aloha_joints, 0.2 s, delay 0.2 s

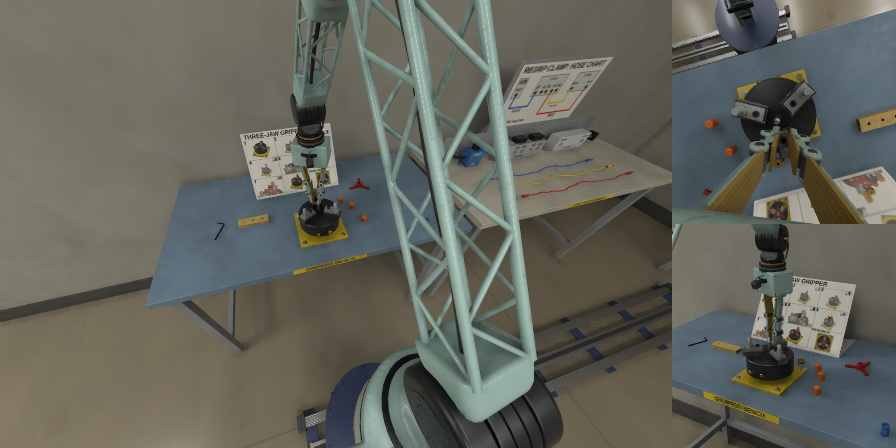R joints -7 36 110 0 34 30, 742 92 147, 1 0 -100, 39 92 0, 19. Torso joints 167. Camera 56 190 745, 65 -17 -74, -26 -97 0
[-0.128, 0.620, 1.922, 0.001, 0.594, 0.527, 0.11, 0.167]

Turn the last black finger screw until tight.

[-0.121, 0.619, 1.927, -0.001, 0.590, -0.122, 0.11, 0.167]
